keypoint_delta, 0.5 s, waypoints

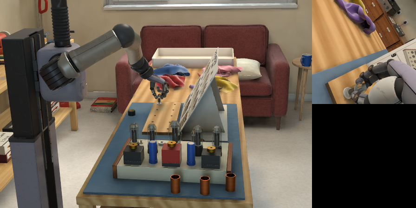R -7 661 2096, 0 100 0, 97 0 22, 11, tips 13 29 103, 20 53 105, 5 53 105, -8 34 52. Base. Camera 718, -1 31 95, 100 3 0

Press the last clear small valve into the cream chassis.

R499468501511501502490501497t502513495i499491498m500492497r500501496 B500500500
